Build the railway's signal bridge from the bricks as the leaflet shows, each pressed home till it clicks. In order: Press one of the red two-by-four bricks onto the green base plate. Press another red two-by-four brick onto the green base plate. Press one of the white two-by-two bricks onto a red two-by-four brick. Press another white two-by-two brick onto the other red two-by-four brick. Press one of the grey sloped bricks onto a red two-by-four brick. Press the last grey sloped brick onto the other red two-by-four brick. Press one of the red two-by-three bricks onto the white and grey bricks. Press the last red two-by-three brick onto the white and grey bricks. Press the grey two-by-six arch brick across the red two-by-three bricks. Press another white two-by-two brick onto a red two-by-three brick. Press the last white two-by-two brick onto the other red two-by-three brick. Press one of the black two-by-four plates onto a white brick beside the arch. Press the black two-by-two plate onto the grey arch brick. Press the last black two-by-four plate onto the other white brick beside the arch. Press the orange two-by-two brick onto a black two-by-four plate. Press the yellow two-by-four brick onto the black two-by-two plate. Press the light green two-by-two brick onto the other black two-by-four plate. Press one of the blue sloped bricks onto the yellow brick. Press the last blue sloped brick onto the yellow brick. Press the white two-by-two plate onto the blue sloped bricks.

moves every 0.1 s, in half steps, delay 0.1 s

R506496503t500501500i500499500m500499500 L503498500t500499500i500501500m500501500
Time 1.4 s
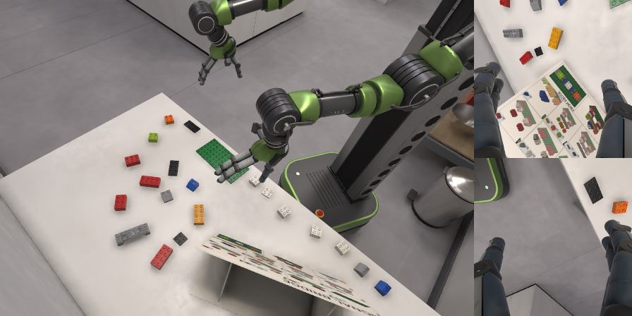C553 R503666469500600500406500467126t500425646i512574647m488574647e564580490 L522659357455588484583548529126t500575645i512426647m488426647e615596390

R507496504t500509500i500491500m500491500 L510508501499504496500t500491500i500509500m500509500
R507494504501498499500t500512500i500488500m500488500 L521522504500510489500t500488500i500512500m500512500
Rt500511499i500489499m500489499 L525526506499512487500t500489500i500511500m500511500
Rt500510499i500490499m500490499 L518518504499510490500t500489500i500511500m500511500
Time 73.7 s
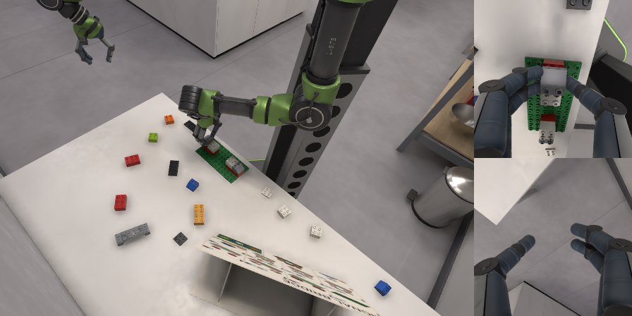C553 R393666479501600500402501482046t500467646i512531646m488531646e455578489 L495703426500600500570500572026t500522645i512479646m488479646e562620390

L501512499
hold
L503504500
hold
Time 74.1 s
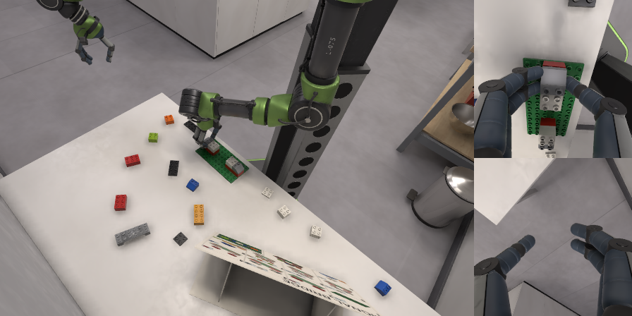C553 R393666479501600500402501482046t500467646i512531646m488531646e455578489 L495705426500600500569500572026t500522645i512479646m488479646e562620390

hold
L503508500
L500514500
L500520500501498499500
L501522499
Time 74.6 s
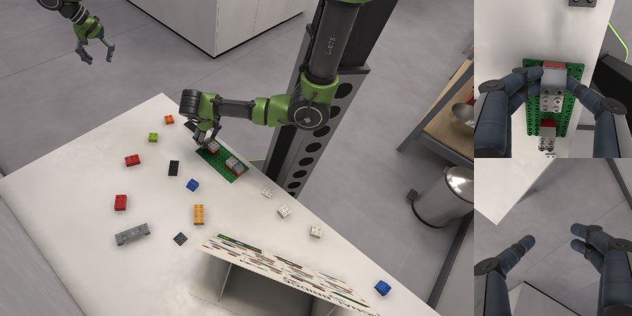C553 R393666479501600500402501482046t500467646i512531646m488531646e455578489 L495706426500600500569500572026t500522645i512480645m488480645e561620390

L503518500t500477490i500518494m500517494
L503518500
hold
hold
L501508499t500483494i500514497m500513497
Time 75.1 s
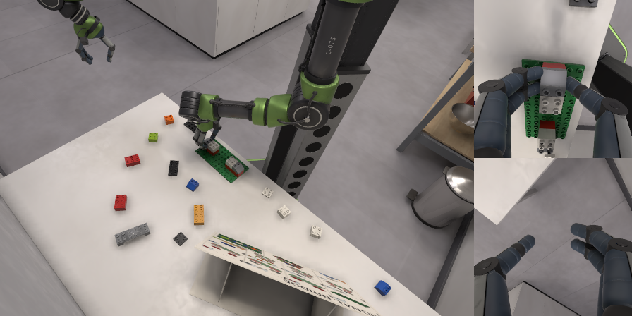C553 R393665479501600500402501482046t500467646i512531646m488531646e454578489 L495707426500600501569499572026t500522644i512480645m488479645e561620390

L501500499t500494498i500505499m500505499
L503498500t500501500i500499500m500499500
L503496500t500502500i500498500m500498500
L503492500t500502500i500497500m500497500
L503486500t500503500i500496500m500496500
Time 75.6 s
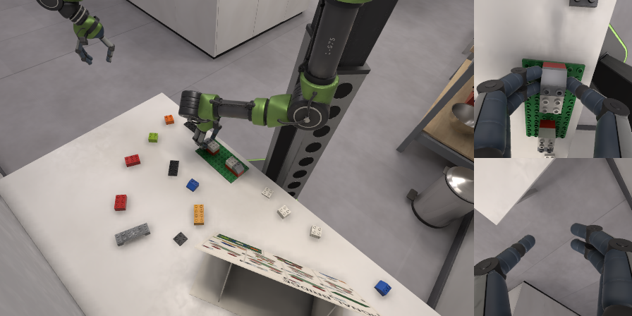C553 R393666479501600500402501482046t500467646i512531646m488531646e455578489 L495706426500600501569499573031t500525644i512477646m488477646e561621390

L503474500t500506500i500494500m500494500
L500462500t500505501i500494501m500495501
L494444497500496500500t500504501m500496501
L487432493499492501500
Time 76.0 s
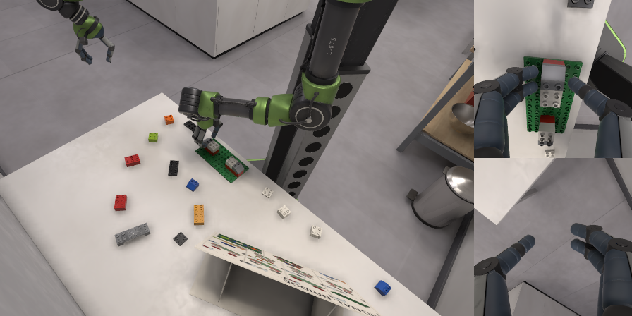C553 R393666479501600500402501482046t500467646i512531646m488531646e455578489 L495701426500600501569499573042t500530645i512471646m488472646e563620390

L480440489499486501500
L479456487499484501500i500499500
L484478490
hold
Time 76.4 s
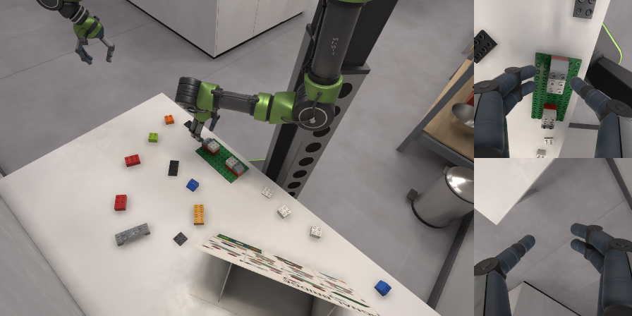C553 R393666479501600500402501482046t500467646i512531646m488531646e455578489 L492692424500600500563500578044t500531645i512470647m488470646e564620390

hold
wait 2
Lt500503501i500498501m500497501
Lt500513504i500487503m500487503
Lt500525504i500474503m500474503
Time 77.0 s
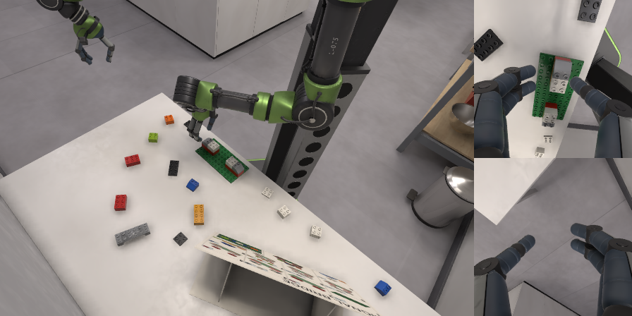C553 R393666479501600500402501482046t500467646i512531646m488531646e455578489 L491691424499600500562500578048t500533646i512468647m488468647e564620390

Lt500533501i500463500m500463500
Lt500530497i500473498m500472498
Lt500520496i500481496m500481496
Li500492497
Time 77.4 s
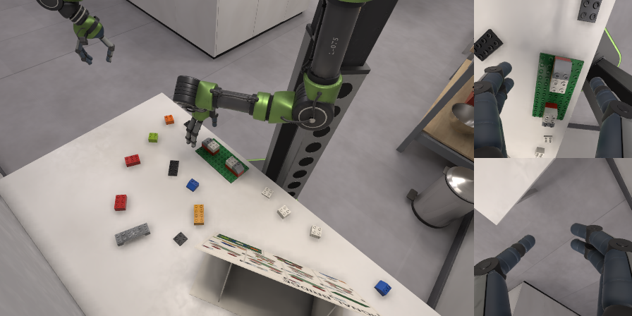C553 R393666479501600500402501482046t500467646i512531646m488531646e455578489 L491691424499600500562500578120t500569648i512432649m488432649e564620390

hold
hold
L479498493500484500500t500492500i500508500m500508500
L452500483500468500500t500489500i500512500m500512500
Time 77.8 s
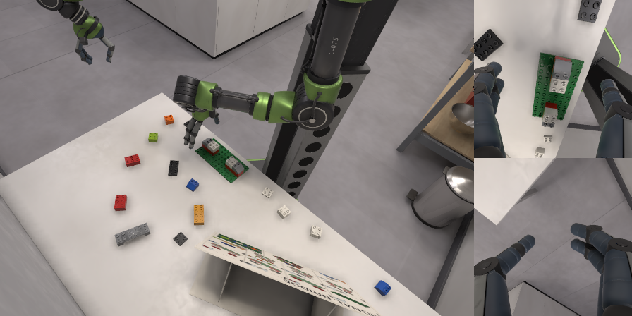C553 R393666479501600500402501482046t500467646i512531646m488531646e455578489 L491691424499600500562500579126t500574646i512427647m488427647e563620390

L414502470500450500500t500489500i500512500m500512500
L388506462500438500500t500490499i500511499m500511499
L368506456500432500500t500490500i500511500m500511500
L366510453500432500500t500489500i500512500m500512500
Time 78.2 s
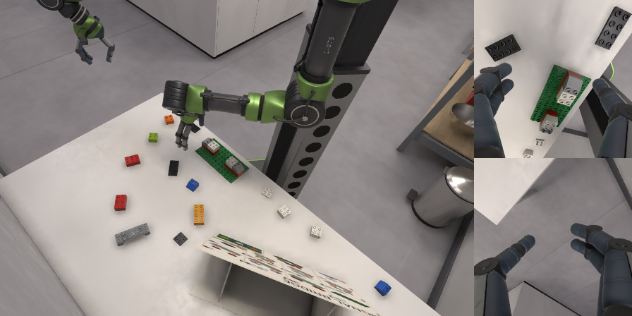C553 R393666479501600500402501482046t500467646i512531646m488531646e455578489 L476692419500600500536500593100t500560646i512443647m488443647e552621393

L366514453500432500500t500489500i500512499m500512499
L370520455499434501500t500489498i500512494m500512494
L374528456499436501500t500489493i500512489m500512489
L380536459499440501500t500488487i500513486m500513486
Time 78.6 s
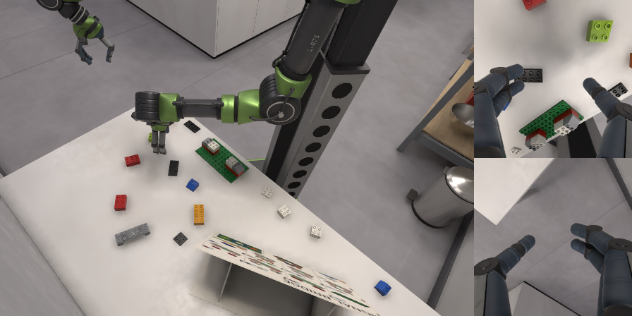C553 R393666479501600500402501482046t500467646i512531646m488531646e455578489 L452695411501600500496500600070t500546645i512459643m488459643e535620393

L397544465499446501500t500488486i500504493m500504493
L418550472499456501500t500496493i500503494m500503494
L448550482499470504500t500496495i500502497m500502497
L473544490499484504500t500498500i500503499m500503499
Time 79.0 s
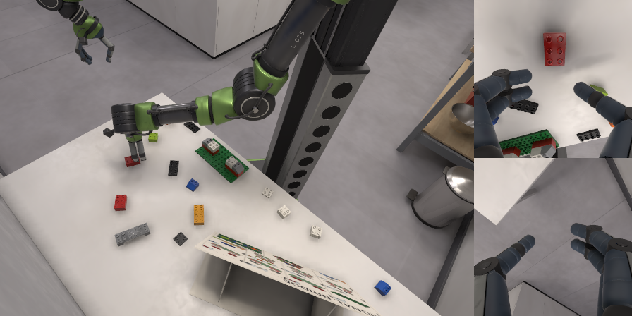C553 R393666479501600500402501482046t500467646i512531646m488531646e455578489 L435703405502600500466500594050t500534632i512468632m488468632e520616391

L492528497t500498498i500501499m500501499
Lt500497498i500503499m500502499
Lt500500499i500500499m500500499
L503500500500500500500i500499500
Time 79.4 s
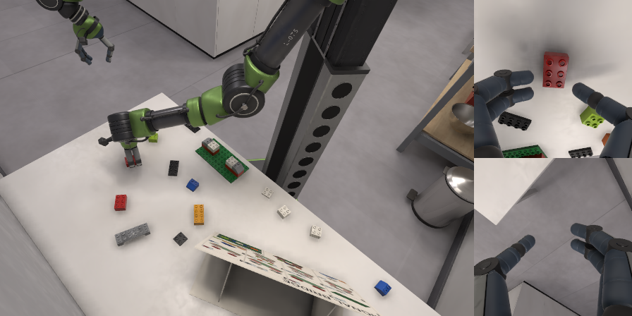C553 R393666479501600500402501482046t500467646i512531646m488531646e455579489 L432708404500600500461500592044t500531629i512471630m488470630e517615391

hold
hold
L503504500t500496500i500504501m500504501
L503508500t500488500i500512501m500511501
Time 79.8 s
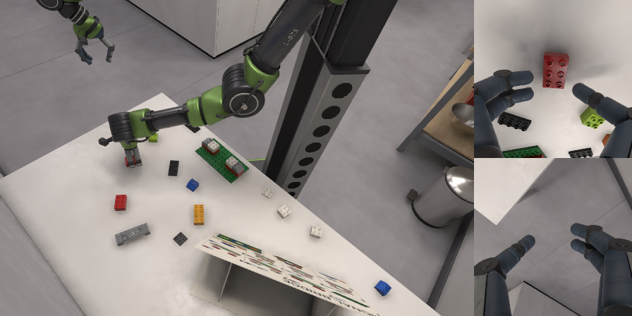C553 R393666479501600500402501482046t500467646i512531646m488531646e455578489 L432708404500600500461500592045t500532630i512470630m488470630e517615391

L503512500t500488500i500512500m500512500
L503512500t500498499i500502499m500502499
L503510500t500495497i500504498m500504498
L503508500t500498500i500502500m500501500
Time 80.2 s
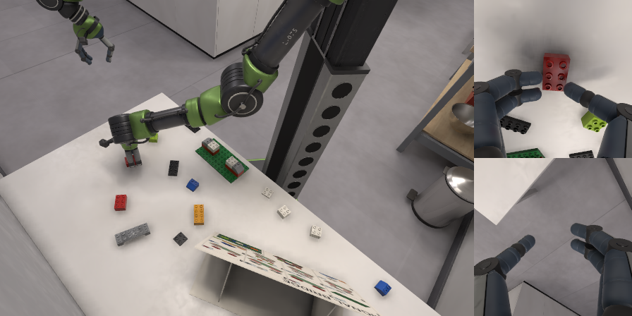C553 R393666479501600500402501482046t500467646i512531646m488531646e455578489 L432710404500600500461500592027t500522629i512479630m488479630e516614391

L503508500t500494498i500505499m500505499
L503510500t500493497i500506498m500506498
Lt500500502i500501501m500502501
Lt500500501i500501500m500500501
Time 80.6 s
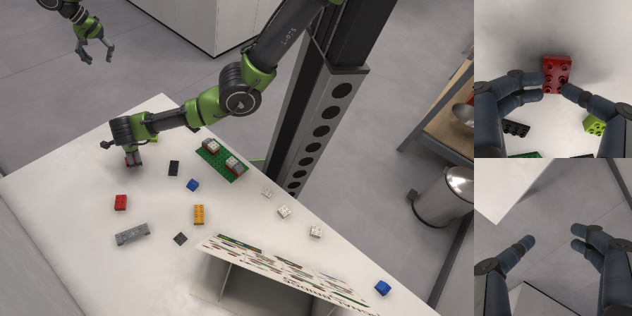C553 R393666479501600500402501482046t500467646i512531646m488531646e455578489 L432712404500600500461500592016t500516627i512484629m488483629e515614391

Lt500503503i500499502m500499502
Li500499501
Lt500504503
Lt500499502i500504500m500504500
Lt500497502i500505500m500505500
L503504500i500502500m500501500
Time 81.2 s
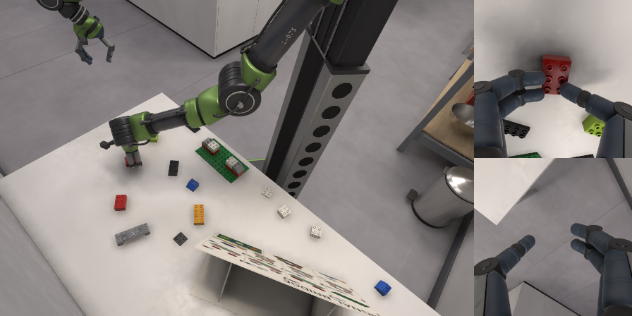C553 R393666479501600500402501482046t500467646i512531646m488531646e455578489 L432712404500600500461500592016t500516628i512484631m488484631e515614391

Lt500499500i500502499m500502499
L503504500t500498498i500504498m500504498
L504488499
L508466500500502500500
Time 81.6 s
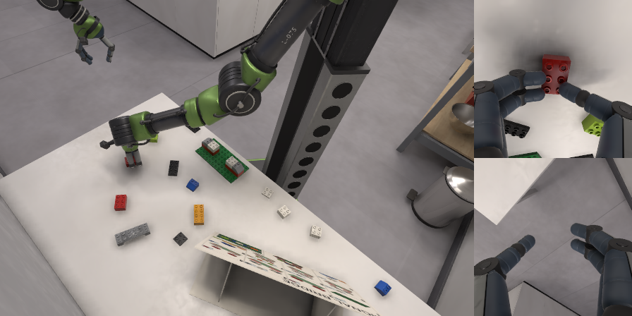C553 R393666479501600500402501482046t500467646i512531646m488531646e455578489 L432712404500600500461500592015t500516629i512484631m488484631e515614391

L528442506500514500500t500497499
L555430513500530500500
L585432520500544500500t500495497i500504498
L608442525500554500500
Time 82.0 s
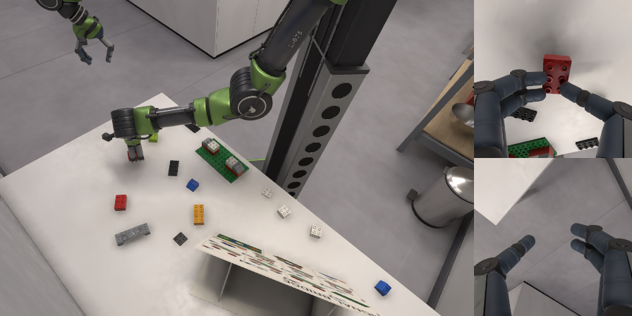C553 R393666479501600500402501482046t500467646i512531646m488531646e455579489 L439701405500600500475500597015t500516629i512485631m488485631e527618392

L623454530500560500500t500494497m500504498
L633466531499564499500
L639476534499566499500t500493496i500506497m500505497
L643482535500566497500
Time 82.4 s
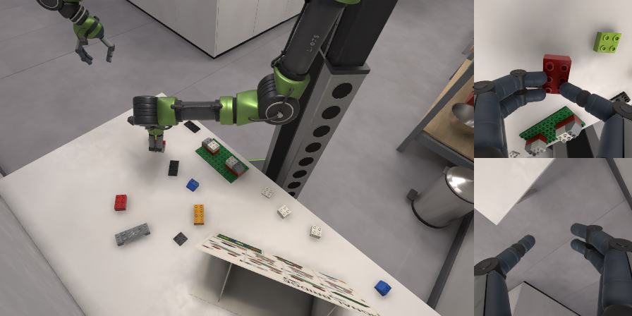C553 R393666479501600500402501482046t500467646i512531646m488531646e455578489 L461694411499600500511501599015t500516629i512485631m488485631e545621393

L647490537500568497500t500491495m500506497
L647496534501568499500
L641506534501566499500i500507497m500507497
L629514530501560499500
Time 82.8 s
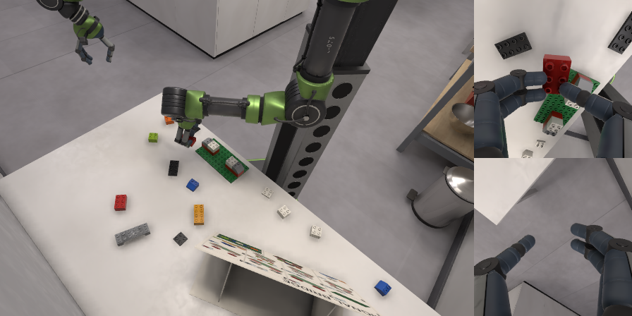C553 R393666479501600500402501482046t500467646i512531646m488531646e455578489 L486693417499600500549501587015t500516629i512485631m488485631e562620392

L600524524499548499500
L571530517499536499500
L540522508
L518512504501508499500
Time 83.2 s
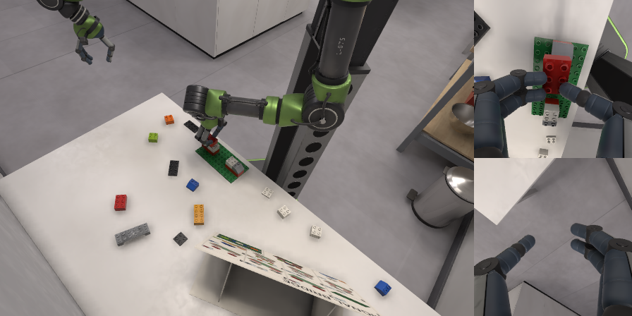C553 R393666479501600500402501482046t500467646i512531646m488531646e455578489 L500698420499600499568501573015t500516629i512485631m488485631e570619388

hold
Lt500490494i500508496
hold
hold
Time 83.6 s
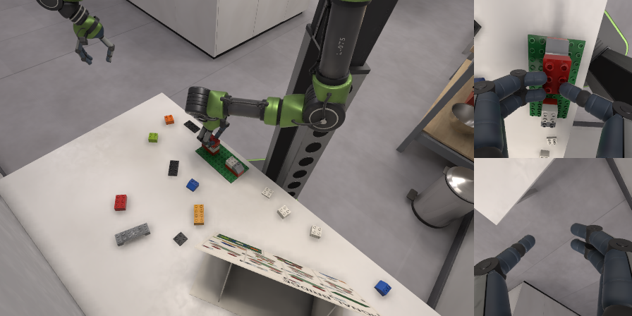C553 R393666479501600500402501482046t500467646i512531646m488531646e455578489 L501698420500600500569500572015t500516629i512485631m488485631e570619388

L503502500500502500500
L503504500
L503508500499502501500
L500512500
L500516500
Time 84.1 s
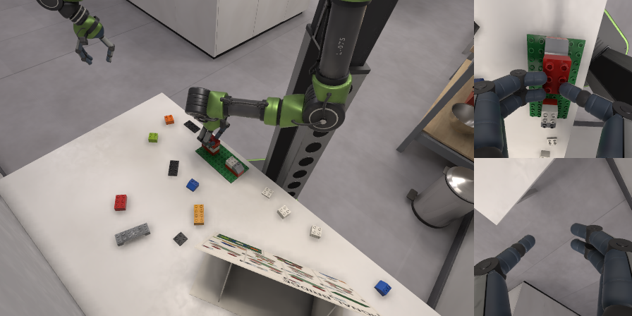C553 R393666479501600500402501482046t500467646i512531646m488531646e455578489 L501699420500600499570501572015t500516629i512485631m488485631e570619388

L500518500
L501526499
L501530499
L501530499
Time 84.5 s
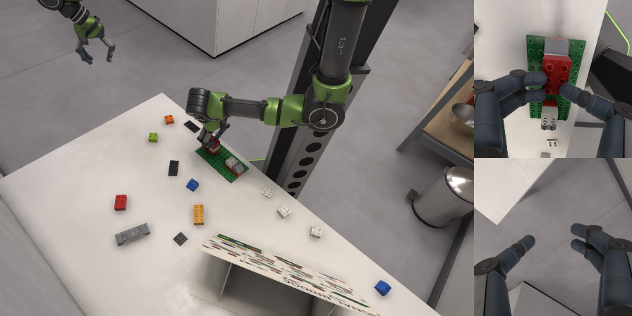C553 R393665479501600500402501482046t500467646i512531646m488531646e454578489 L501700420499600500570501572015t500516627i512484630m488484630e569619389

hold
Lt500491498m500508498
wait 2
L501514499
L500502500
